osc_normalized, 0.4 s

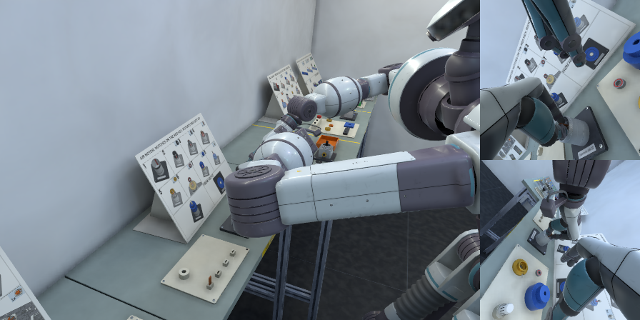R 508 -378 118, 43 -7 -90, 51 85 17, 119, tips 21 -14 152, 30 130 154, 6 130 154. L 565 -182 85, 27 43 -86, -95 25 -18, 0, tips 21 -44 153, 25 -67 156, 9 -54 79. Camera 529 755 684, 5 -90 -44, -100 -6 2

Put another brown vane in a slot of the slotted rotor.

[0.000, 0.000, 0.000, 0.000, 0.000, 0.000, -1.00, 0.000, 0.000, 0.000, 0.000, 0.000, 0.000, 0.000, 0.000, 0.000, 0.003, 0.000, 0.009, 0.000, 0.000, 0.000, 0.84, 0.004, 0.046, -0.006, -0.001, -0.025, -0.002, 0.000, 0.012, 0.059]
